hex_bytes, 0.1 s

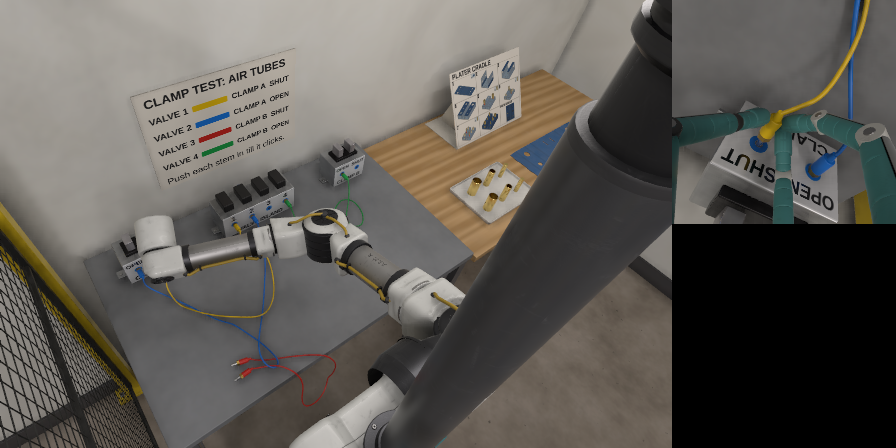R -391 1040 649, -22 93 29, -79 0 -61, 6, tips 0 -20 198, 4 2 199, -4 1 200. Base. Camera 1955, 6 78 63, 100 -8 0

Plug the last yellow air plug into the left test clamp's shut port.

8018017FB800800800EDC800800800800800800800800800800800800
